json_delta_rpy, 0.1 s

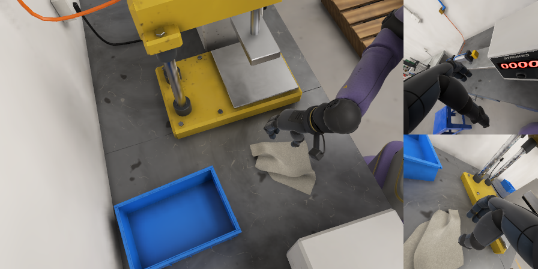R 225 -486 93, 0 0 -100, -11 -99 0, 40, tips 17 12 106, 26 68 106, 7 68 106. L 348 -41 250, 0 0 -100, -100 0 0, 83, tips 17 11 104, 26 -92 107, 7 -92 107. Camera 618 -421 868, -35 -30 -89, -48 87 -11

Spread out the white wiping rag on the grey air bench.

{"right": {"position": {"x": 4.1, "y": 0.7, "z": -2.5}, "rotation": {"roll": 0.1, "pitch": 0.0, "yaw": -4.0}}}
